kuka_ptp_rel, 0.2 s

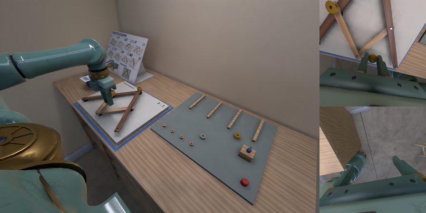R joints 169 83 -133 107 164 -147 83, 381 -469 1098, 0 0 -100, 0 -100 0, 110. L joints 82 103 -70 109 129 -109 46, 343 544 956, 0 -1 -100, 6 -100 1, 25. Torso joints 262. Base. Camera 160 59 1308, 56 53 -63, 69 -73 0

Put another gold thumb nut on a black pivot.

R: PTP_REL {A1 -0.13, A2 -0.06, A3 0.03, A4 -0.09, A5 -0.13, A6 0.16, A7 -0.18}
L: PTP_REL {A1 -0.40, A2 3.22, A3 -1.53, A4 -3.77, A5 -0.33, A6 1.76, A7 -7.19}
L: GRIP(0.0)
